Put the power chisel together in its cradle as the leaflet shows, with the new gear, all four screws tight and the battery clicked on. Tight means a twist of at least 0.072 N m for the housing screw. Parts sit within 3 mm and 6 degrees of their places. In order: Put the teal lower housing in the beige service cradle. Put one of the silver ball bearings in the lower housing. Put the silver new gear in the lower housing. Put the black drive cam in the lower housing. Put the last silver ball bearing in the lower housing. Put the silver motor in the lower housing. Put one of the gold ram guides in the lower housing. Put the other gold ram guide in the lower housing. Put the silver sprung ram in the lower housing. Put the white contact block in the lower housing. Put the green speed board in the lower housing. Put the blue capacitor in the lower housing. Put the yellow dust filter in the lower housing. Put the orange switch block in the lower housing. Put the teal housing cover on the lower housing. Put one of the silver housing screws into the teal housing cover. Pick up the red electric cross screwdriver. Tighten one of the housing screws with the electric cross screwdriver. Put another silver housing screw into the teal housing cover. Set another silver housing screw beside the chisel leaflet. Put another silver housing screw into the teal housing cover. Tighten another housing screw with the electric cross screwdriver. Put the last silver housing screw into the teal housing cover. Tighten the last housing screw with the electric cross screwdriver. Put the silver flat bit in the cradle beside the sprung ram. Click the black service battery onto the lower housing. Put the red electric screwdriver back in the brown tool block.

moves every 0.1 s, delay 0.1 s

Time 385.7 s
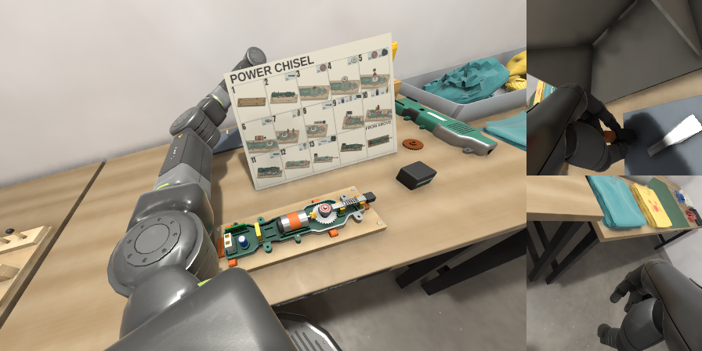C545 R610558223507600494566499575018t515524624i515570625m506543574r490541566l478539559e601546139 L510586401525594522434500575004t515467624i516439626m506457574r490460566l479461559e446555348 E554539

Lt501486496m500500497r500500497
Lm500500497r500500497l501500497
Lm500500497r500500497
Lm500500497r500500497l501499498
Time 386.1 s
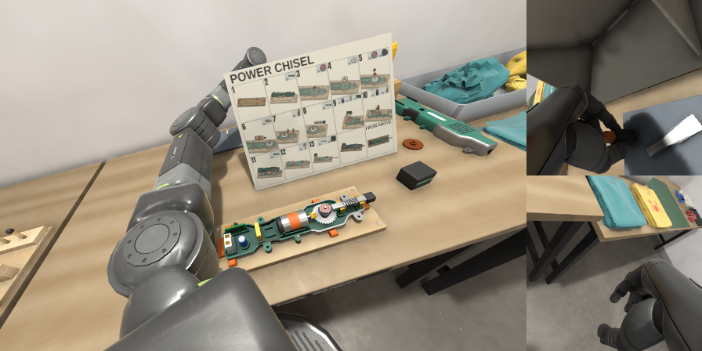C545 R610558223507600494566499575018t515524624i515570625m506543574r490541566l478539559e601546139 L510586401525594522434500575003t515466624i516441625m506456569r490460561l479460555e446555348 E554539

Lm500500497r500500497l500500498
hold
Lm500500497r500499497l500500498
hold
Lm500500497l500499498
hold
Lm500499498r500499499l500499499
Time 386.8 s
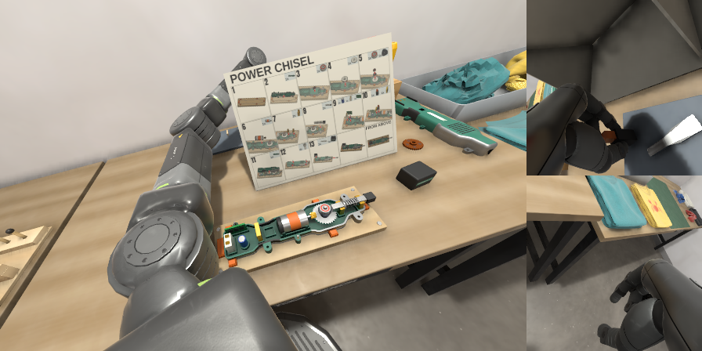C545 R610558223507600494566499575018t515524624i515570625m506543574r490541566l478539559e601546139 L510586401525594522434500575003t515466624i516440625m506456563r490459557l479459551e446555348 E554539

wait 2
L500496499r499499499l500499500
L500491500
L498482499
L493474496500498500500
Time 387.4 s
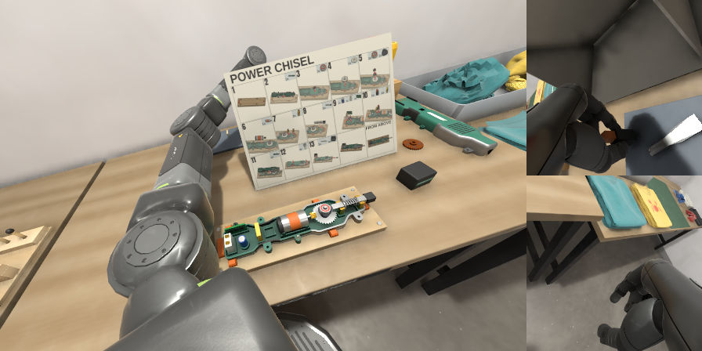C545 R610558223507600494566499575018t515524624i515570625m506543574r490541566l478539559e601546139 L510584402525594522434500575004t515466624i516440625m506455563r490458556l478458551e447554348 E554539

L475476493500495500500
L456482491500491500500
L445489491500488499500
L445492492499487499500
